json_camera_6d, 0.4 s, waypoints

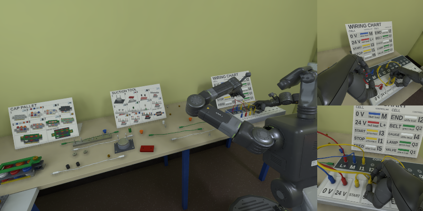R 745 50 1215, -48 79 38, -12 -49 87, 2, tips 17 34 107, 19 56 109, 7 45 63, -10 43 56, -22 42 51. L 587 -68 1100, 69 60 40, 12 45 -88, 11, tips 17 -28 106, 18 -66 108, 7 -43 75, -10 -40 66, -21 -39 59. Base. Camera 1496, -6 -89 -46
{"right": {"position": [0.745, 0.050, 1.215], "rotation": [-0.868, -0.372, -0.329, -0.119, -0.487, 0.865], "gripper": 0.002, "thumb": [0.017, 0.034, 0.107], "index": [0.019, 0.056, 0.109], "middle": [0.007, 0.045, 0.063], "ring": [-0.010, 0.043, 0.056], "little": [-0.022, 0.042, 0.051]}, "left": {"position": [0.587, -0.068, 1.100], "rotation": [0.711, -0.661, -0.242, 0.118, 0.451, -0.885], "gripper": 0.011, "thumb": [0.017, -0.028, 0.106], "index": [0.018, -0.066, 0.108], "middle": [0.007, -0.043, 0.075], "ring": [-0.010, -0.040, 0.066], "little": [-0.021, -0.039, 0.059]}, "base": [0.000, 0.000, 0.000]}

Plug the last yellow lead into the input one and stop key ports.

{"right": {"position": [0.745, 0.054, 1.216], "rotation": [-0.868, -0.373, -0.329, -0.119, -0.486, 0.866], "gripper": 0.001, "thumb": [0.018, 0.044, 0.101], "index": [0.021, 0.044, 0.102], "middle": [0.007, 0.045, 0.063], "ring": [-0.010, 0.043, 0.056], "little": [-0.021, 0.042, 0.051]}, "left": {"position": [0.587, -0.068, 1.101], "rotation": [0.710, -0.661, -0.242, 0.118, 0.451, -0.885], "gripper": 0.011, "thumb": [0.018, -0.028, 0.106], "index": [0.018, -0.066, 0.108], "middle": [0.007, -0.043, 0.075], "ring": [-0.010, -0.040, 0.066], "little": [-0.021, -0.039, 0.059]}, "base": [0.000, 0.000, 0.000]}
